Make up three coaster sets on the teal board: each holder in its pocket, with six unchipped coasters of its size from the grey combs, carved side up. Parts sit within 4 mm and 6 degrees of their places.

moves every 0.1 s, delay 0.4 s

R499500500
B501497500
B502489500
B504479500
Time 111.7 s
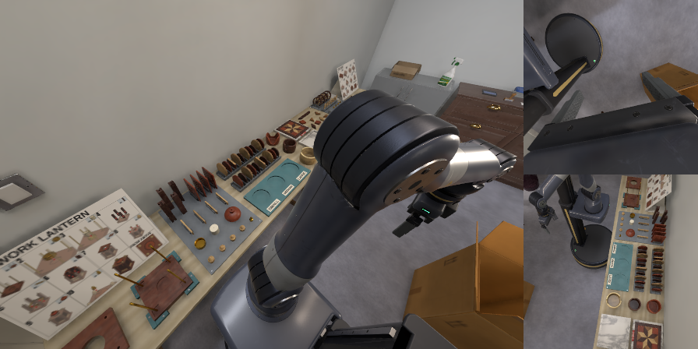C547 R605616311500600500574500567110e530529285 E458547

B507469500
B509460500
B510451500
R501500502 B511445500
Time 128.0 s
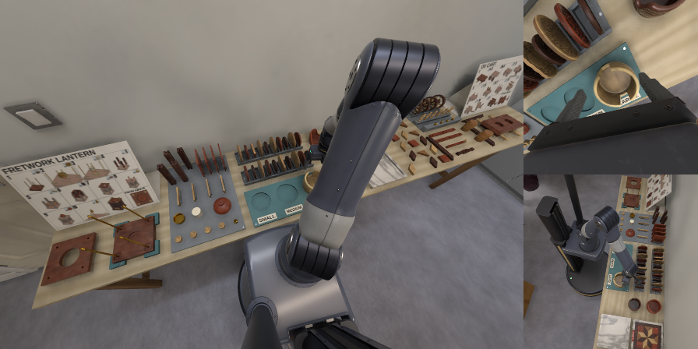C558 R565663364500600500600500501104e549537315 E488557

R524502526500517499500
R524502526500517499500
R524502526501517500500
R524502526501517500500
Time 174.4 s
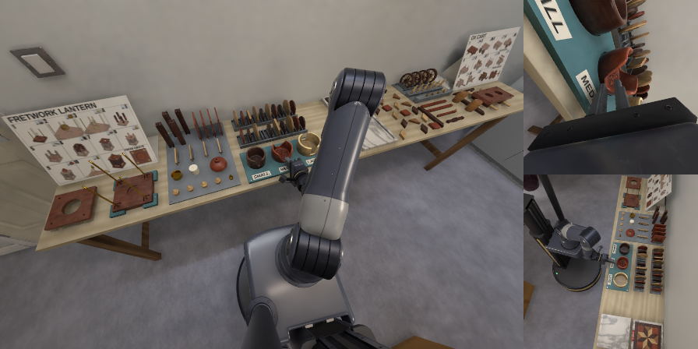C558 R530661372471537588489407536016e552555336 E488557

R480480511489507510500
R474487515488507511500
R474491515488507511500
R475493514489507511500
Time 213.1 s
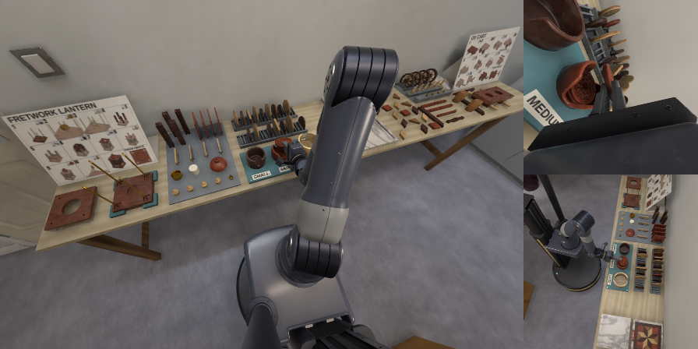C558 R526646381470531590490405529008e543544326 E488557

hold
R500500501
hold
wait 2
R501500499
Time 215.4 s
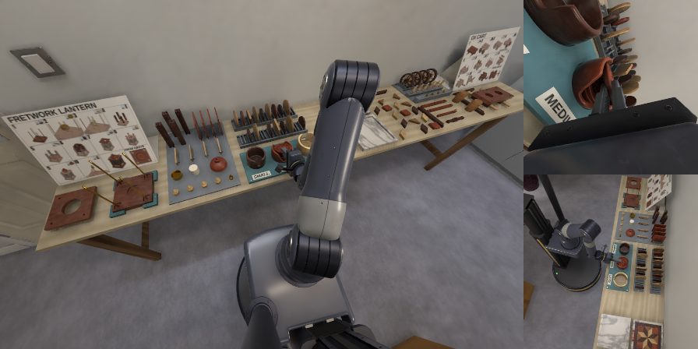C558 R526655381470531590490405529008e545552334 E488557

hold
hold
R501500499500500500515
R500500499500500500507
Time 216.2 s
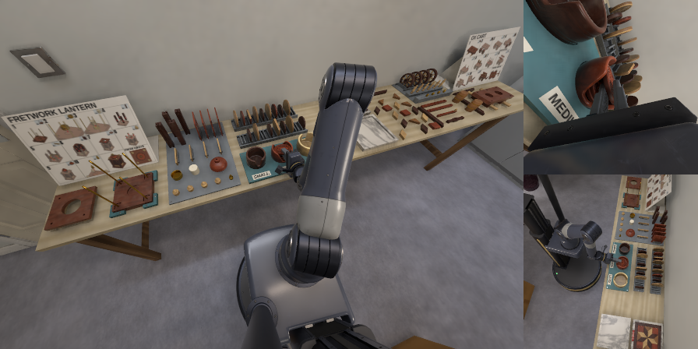C558 R526656381470530590490405529015e546554336 E488557

R502500494
R504499488
R505499483
R506499481
R506500484
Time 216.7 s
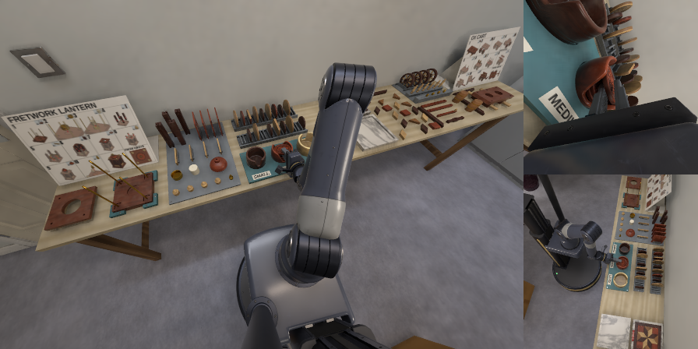C558 R526656381470530590490405529015e546554336 E488557

R504500488
R502499493
hold
hold
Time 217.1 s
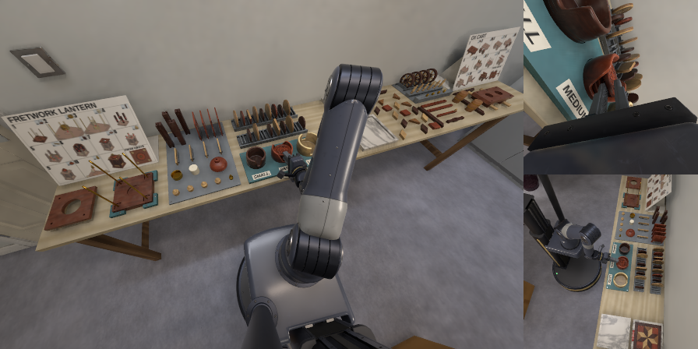C558 R529656374470531590490405529015e551555336 E488557

hold
R500490499499501500509
R500479500497502500500
R500472506493505501500
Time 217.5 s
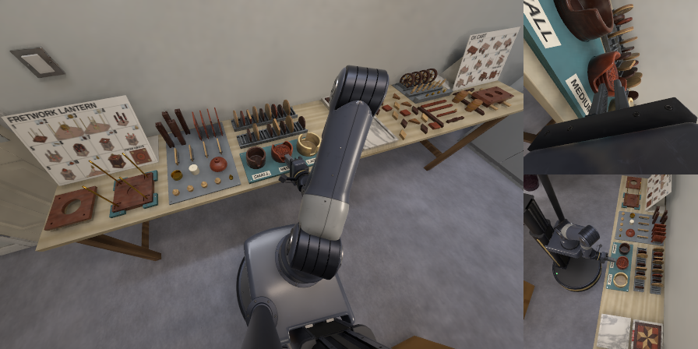C558 R529656372470530590490405529015e552555336 E488557

R500473514490509502500
R498479525490511504500
R497486535491511506500
R498490539491511508500
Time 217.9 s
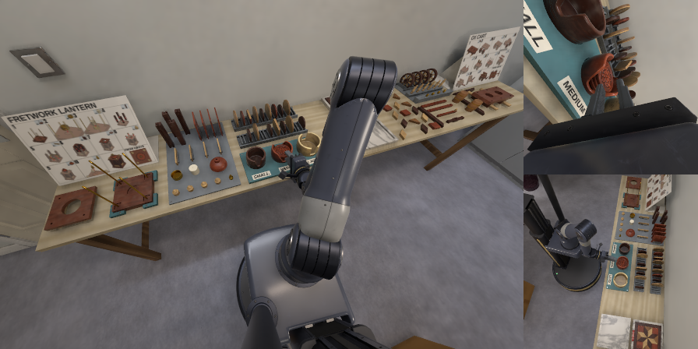C558 R529649373473535590492406534024e546544325 E488557

R498490537491511509500
R497491534492512509500
R497492532493512509500
R497493530493511510500
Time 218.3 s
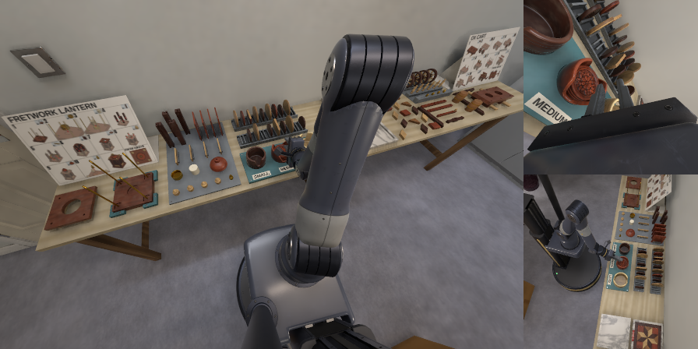C558 R529642387484546587507412547024e536534312 E488557

R498494528492511510500
R498495527492511510500
R498496527493511511500
R498499527493511511500
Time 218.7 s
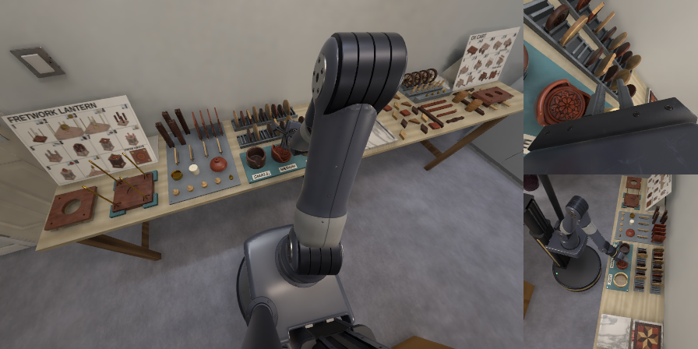C558 R527638400491553584526419554024e533533310 E488557

R498501527493511511500
R498502527493511511500
R498502527493510511500
R498502527492510511500
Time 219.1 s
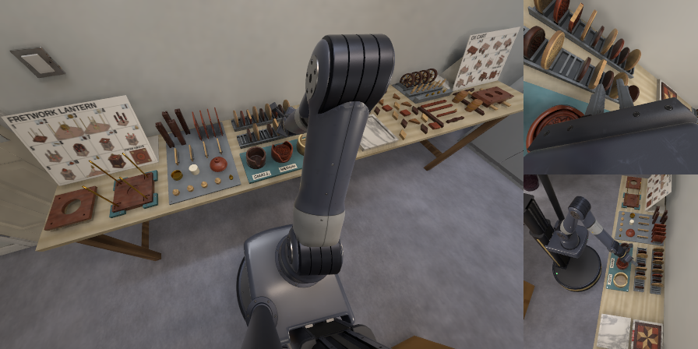C558 R526637412495561579547432556024e531534313 E488557

R498503526493510511500
R498503526493510511500
R498502525493510512500
R498501525493510512500
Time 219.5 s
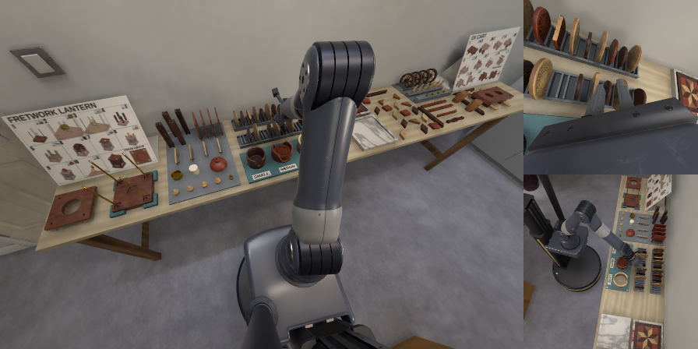C558 R525638426496571571568450553024e530540322 E488557

R498502525493509512500
R498504524493509512500
R499505523493509512500
R499507518492509512500
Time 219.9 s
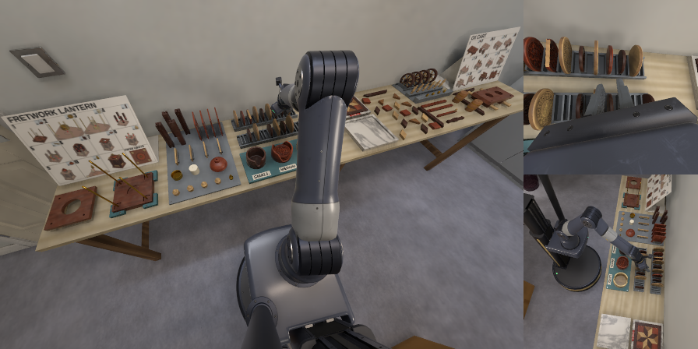C558 R524640438494577563583469546024e531547330 E488557

R499510512492508511500
R498512509494505508500
R498512507497502504500
R499508503499501502500
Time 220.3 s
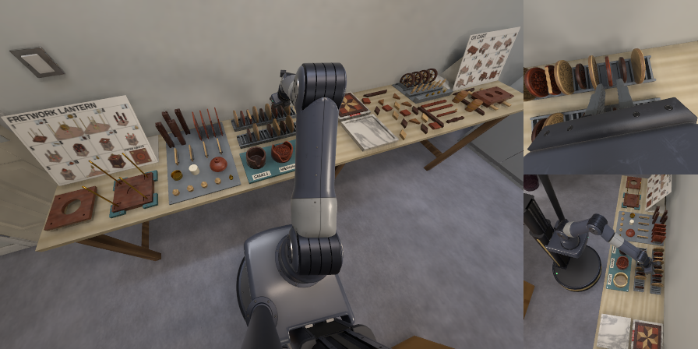C558 R523642447487583555593490536024e532557339 E488557

R499502500
hold
hold
hold
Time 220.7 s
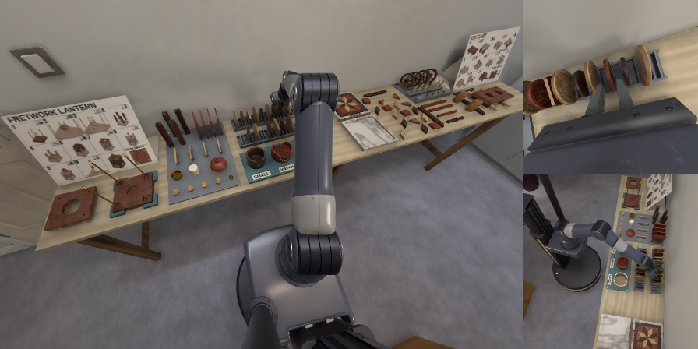C558 R522647451483585550595500532024e533563344 E488557

hold
hold
R501498498
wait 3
R499503502
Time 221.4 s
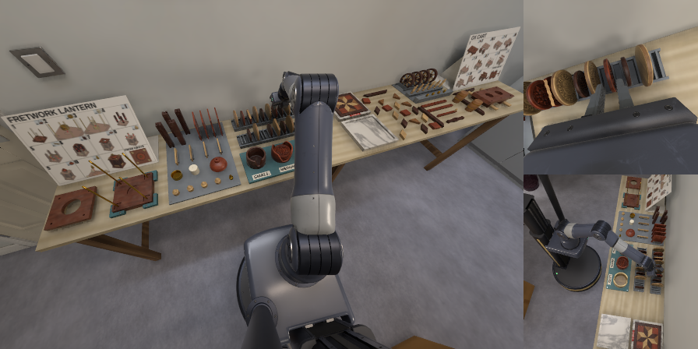C558 R522647450483585551595500532024e533563344 E488557

R498506504
R498509505
R498509506
R497511506
R497511506
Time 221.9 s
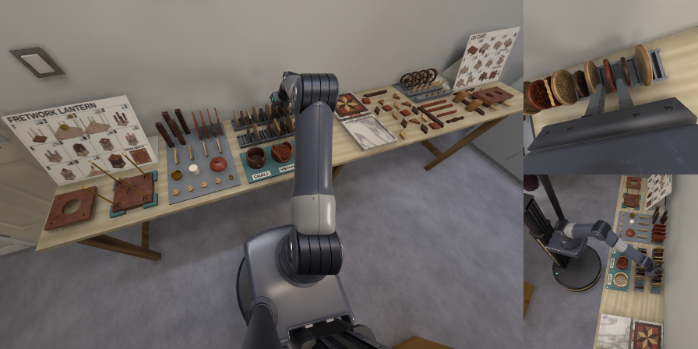C558 R522648451483585550595500531024e532564345 E488557

R498508504
R499505503
hold
hold
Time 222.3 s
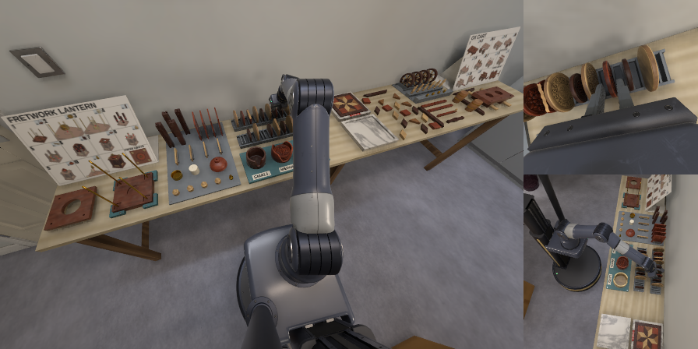C558 R521653454483585550595500532024e532569348 E488557

R500499499
hold
R500499499500500500476
hold
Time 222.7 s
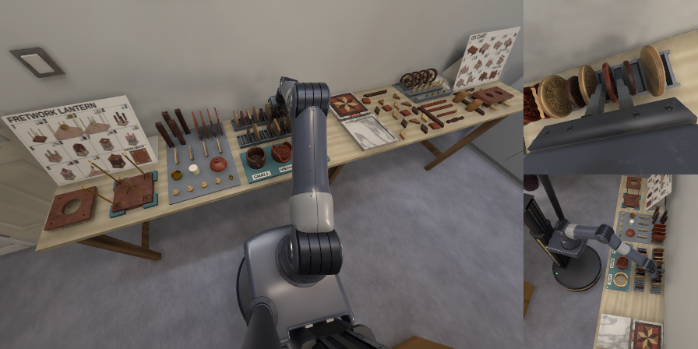C558 R520655455483585550595500532024e532571348 E488557

hold
hold
hold
hold
hold
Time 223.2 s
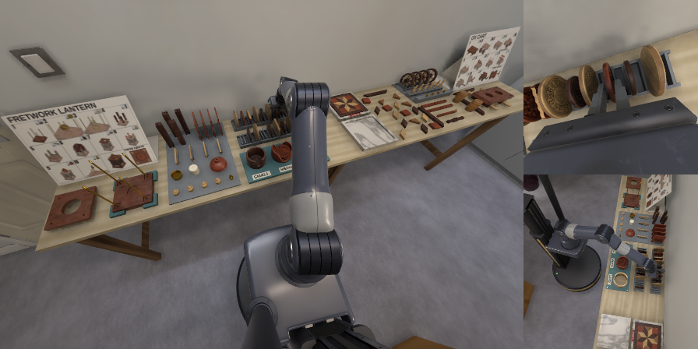C558 R520655455483585550595500532009e531570348 E488557

hold
R501485499
R501471498
R501460496
R502458494500500499500
R502460490503498496500
R501466487507495493500
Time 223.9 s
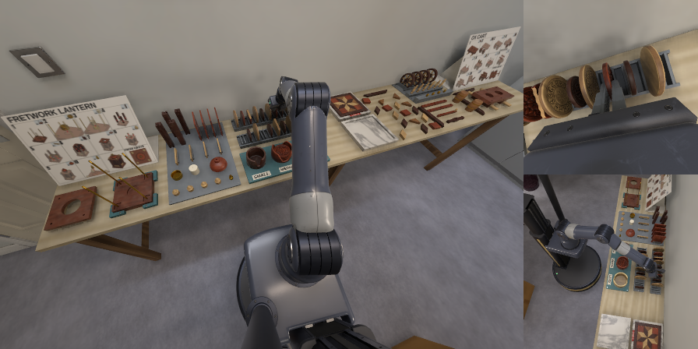C558 R520651455483585551595500532008e532568347 E488557

R501476484509493490500
R502487480509492489500
R502494477508491488500
R501497475508490487500
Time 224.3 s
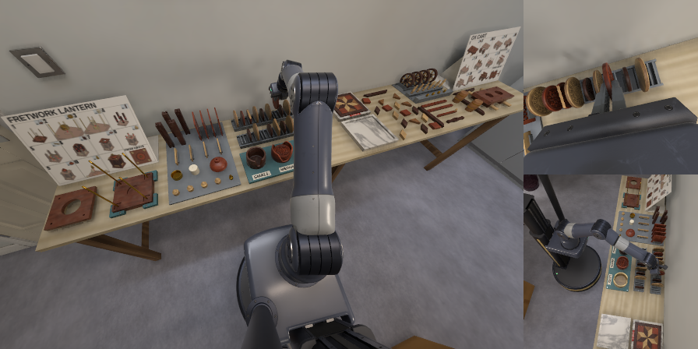C558 R521636453485584552595497533008e531560342 E488557

R501499474507490488500
R502499474507491488500
R503498475508490488500
R503499475508490488500
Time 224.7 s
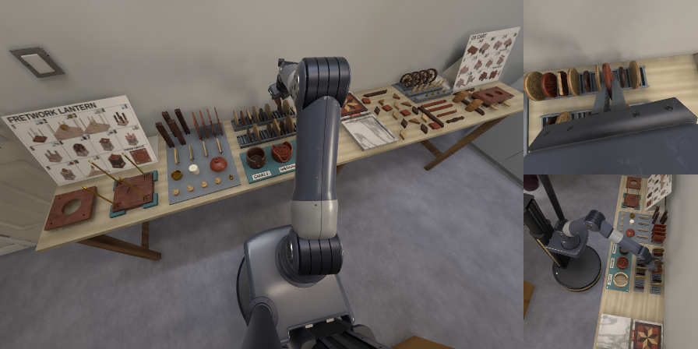C558 R521629443492578562586474543008e530546329 E488557

R503499475507490489500
R502499475507490489500
R503500475508489489500
R502501475508489489500
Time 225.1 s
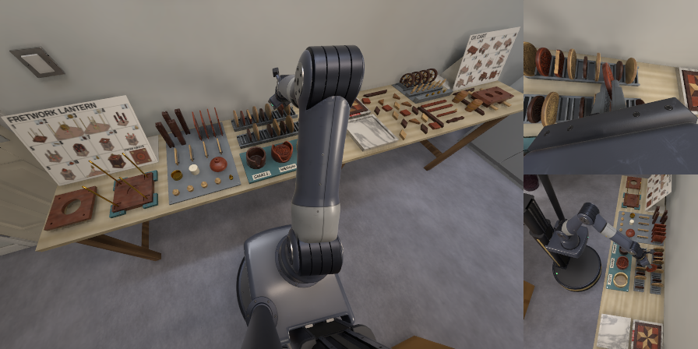C558 R522629433496571570572454551008e529539321 E488557

R503502475508489489500
R503503474508489489500
R503503473508489489500
R503503472508489490500
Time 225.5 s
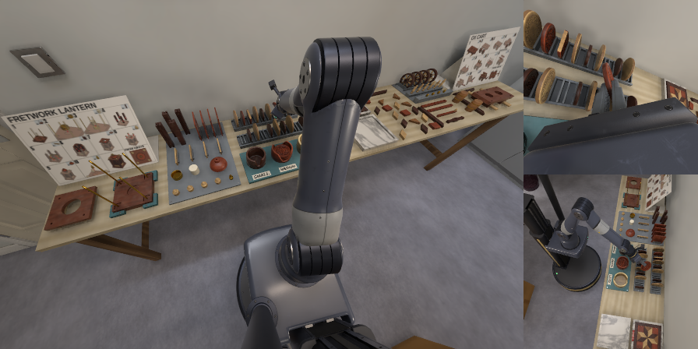C558 R523629423496564576557439555008e530536315 E488557

R504504471508490490500
R503504471508490490500
R504504469509489490500
R504505468509488491500
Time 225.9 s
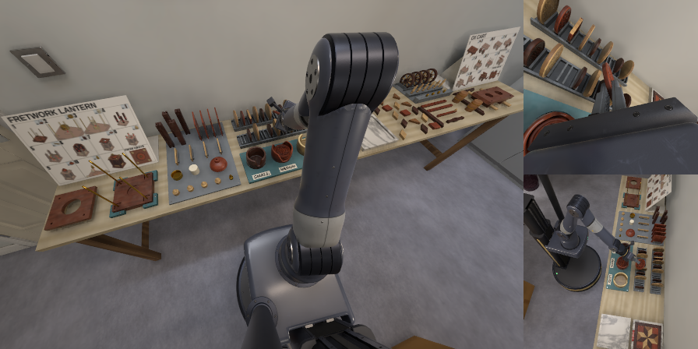C558 R524631411492554583533423554008e531532309 E488557

R504506467510488491500
R504509467510489491500
R503519472510489493500
R502528478509489494500
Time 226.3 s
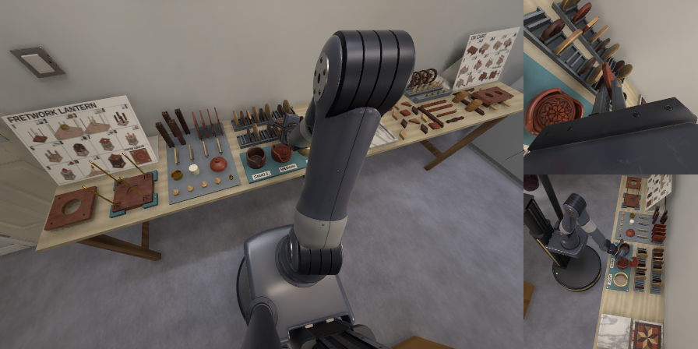C558 R525632399486546588515414548008e533531307 E488557

R501527485506492497500
R500520491503496499500
R500510496502498500500
hold
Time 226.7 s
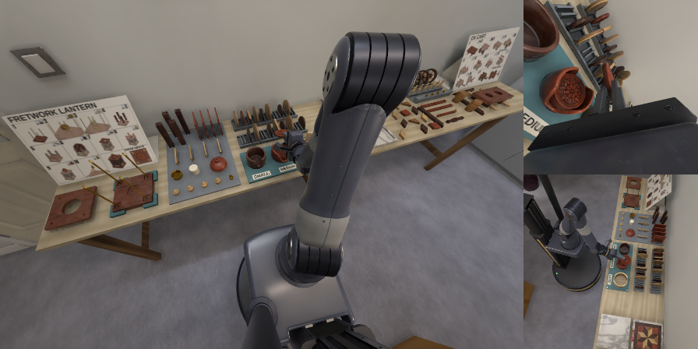C557 R527639384475534590494406534008e540538318 E488557

hold
hold
hold
hold
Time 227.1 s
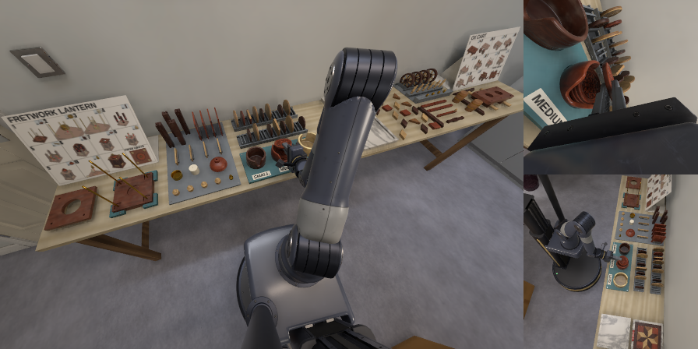C558 R526646381470530590490405529008e544544326 E488557

R500500500
hold
hold
R501500500
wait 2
R500501499
R500503499
R500505500
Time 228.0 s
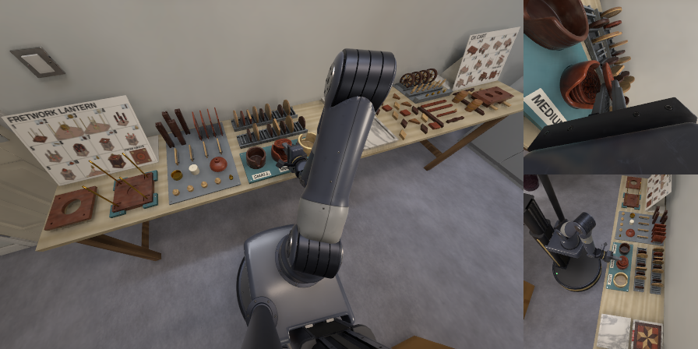C558 R527646381470530590490405529008e544544326 E488557

R500505500
R501505499
R501504499
R501504500
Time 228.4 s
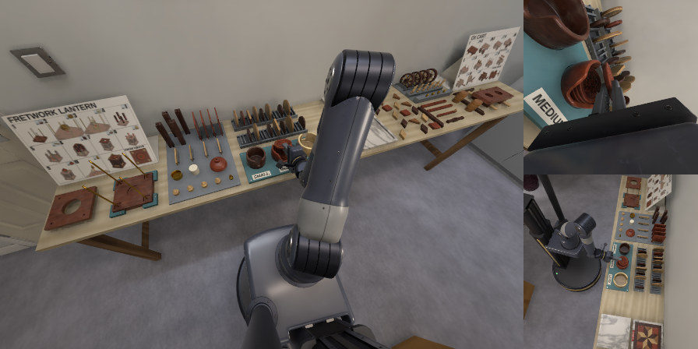C558 R527647381470530590490405529008e544545327 E488557

R500505500
R500505499
R500504499
R500503500
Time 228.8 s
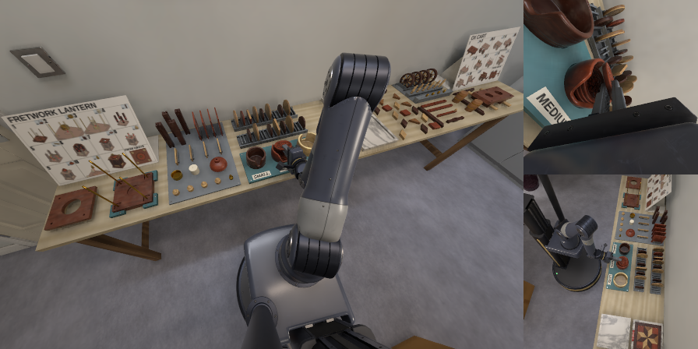C558 R527650381470530590490405529008e545548330 E488557

R500503500
R500503499
R500503499
hold
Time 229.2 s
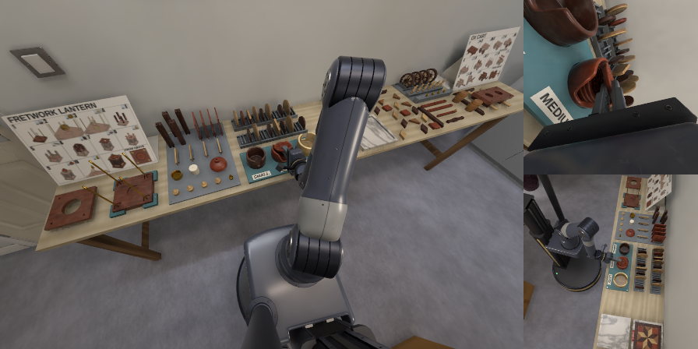C558 R527652381470530590490405529008e545550332 E488557

hold
hold
R500499500500500500514
R500499500500500500507
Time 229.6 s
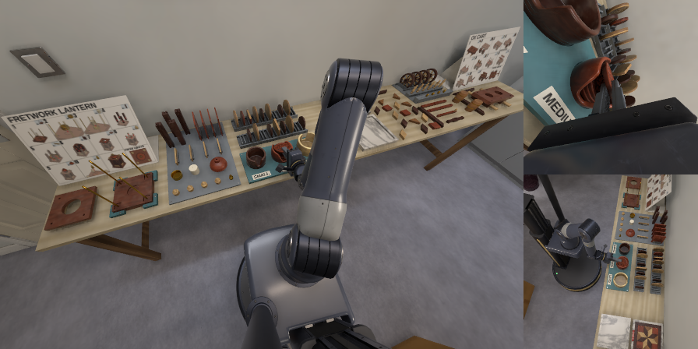C558 R527653381470530590490405529008e546551333 E488557

hold
R501500499
hold
hold
R502499494
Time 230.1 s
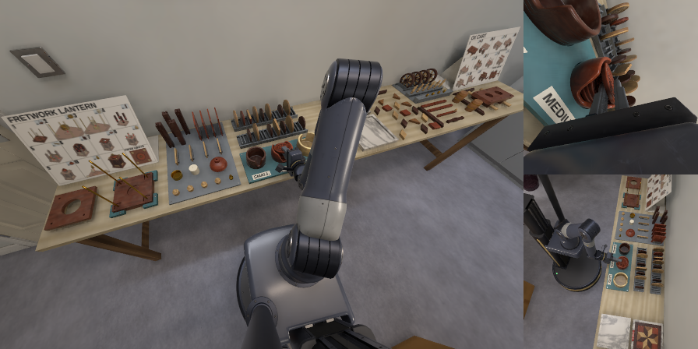C558 R527653381470531590490405529015e545551333 E488557

R504499488
R505499483
R506500481
R506500484
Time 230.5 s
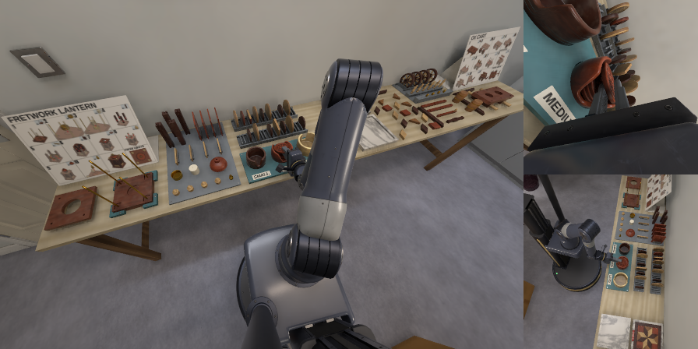C558 R527653381470531590490405529015e546551333 E488557

R504500488
hold
R501500498
hold
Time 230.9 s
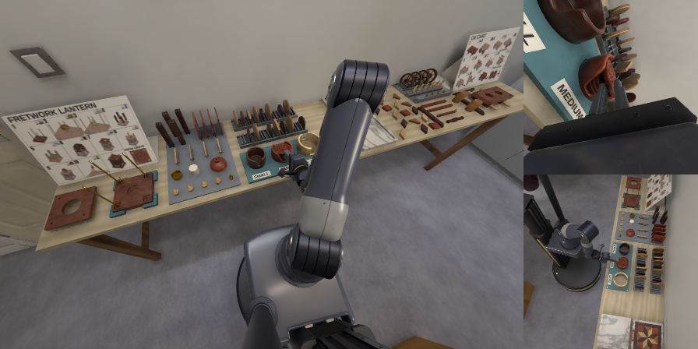C558 R529653374470531590490405529015e551552333 E488557

hold
R500490499498501501509
R500480499496503502500
R497477503493505504500
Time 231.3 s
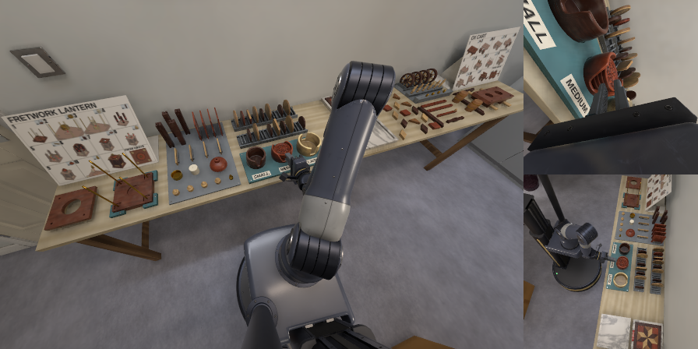C558 R530653372470531590490405529015e552552333 E488557

R492480509489506507500
R484484518489506508500
R477488527490505509500
R474491532490506510500
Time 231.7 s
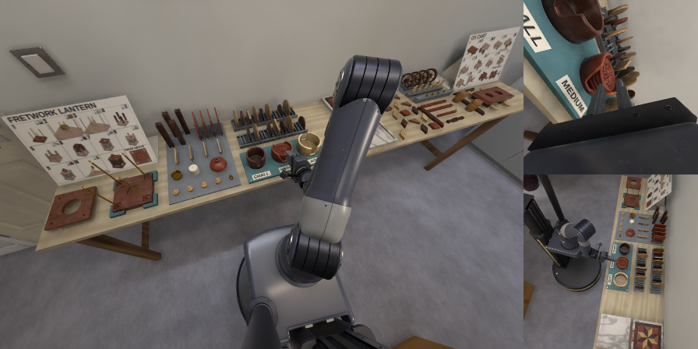C558 R530648372472534590494406533024e546542323 E488557

R475492532490507510500
R475491529490508510500
R477492527490508511500
R479493525491509511500
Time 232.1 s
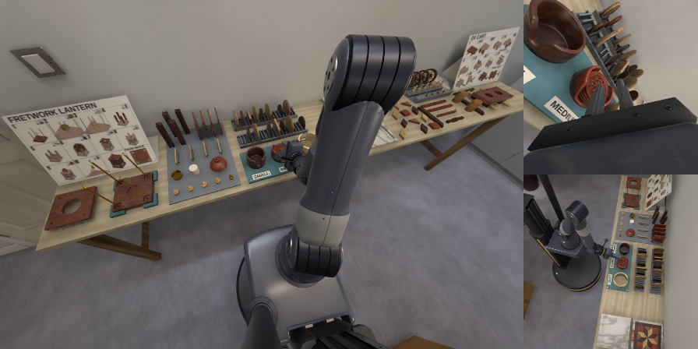C557 R522642381474544586509413548024e535533311 E488557

R480494525491509510500
R480495523491509510500
R481497522491510510500
R481500522491510510500
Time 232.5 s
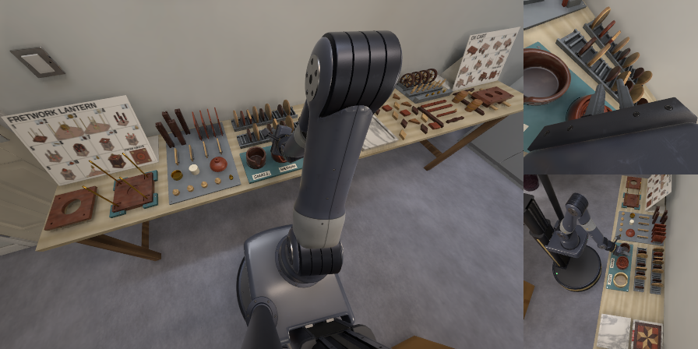C558 R511639394476553582529424558024e528532308 E488557

R480501523491510510500
R481502522491510509500
R481502522491510509500
R482503522491510509500
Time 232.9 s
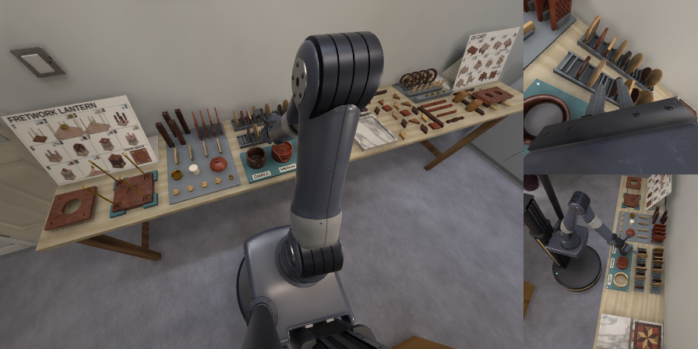C558 R504637403479560578546436561024e525533310 E488557

R482502522491511509500
R482502522491511509500
R482502521492511509500
R482502520492511509500
